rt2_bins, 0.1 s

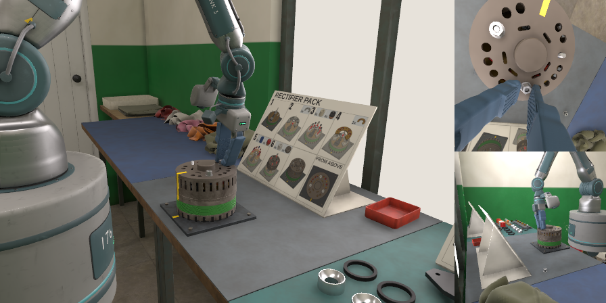R 411 246 133, -11 23 -97, -41 88 26, 17. Camera 328 -632 399, 10 96 -27, 99 -11 0

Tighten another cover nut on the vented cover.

0 127 128 128 128 128 141 208
